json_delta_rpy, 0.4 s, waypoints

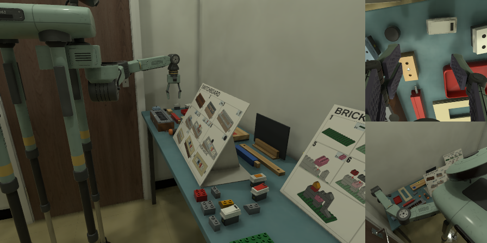R 657 449 865, -1 -2 -100, 99 -16 -1, 64. Base. Camera 255 -994 1184, 29 90 -32, 95 -31 -1

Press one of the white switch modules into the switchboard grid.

{"arm": {"position": {"x": 29.6, "y": 28.1, "z": -29.6}, "rotation": {"roll": 1.0, "pitch": -0.4, "yaw": 5.1}}, "base": {"forward": 0.0, "left": -0.1, "turn_left": 0.0}}
